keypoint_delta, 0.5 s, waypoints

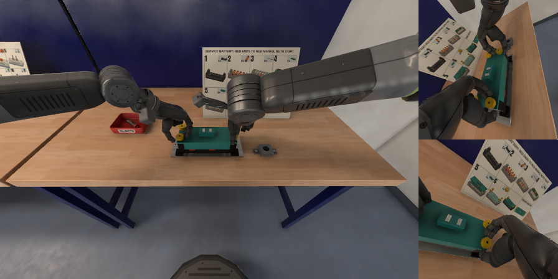R 85 330 343, 1 100 0, 28 0 96, 34, tips 15 22 124, 24 72 126, 7 71 125, -10 40 64, -21 39 59. L -101 330 343, 0 100 0, -82 0 -58, 33, tips 16 -23 124, 24 -71 126, 6 -71 125, -10 -40 65, -22 -39 59. Base. Head 0 36. Camera 413, 0 71 70, 100 0 0

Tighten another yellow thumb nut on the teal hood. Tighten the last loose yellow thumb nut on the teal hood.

R501499501540501509460501491t500499500i500500500r500500501l500500500 L500500501536500472465500525t500500500i500500500r500500500l500500500 B500500500
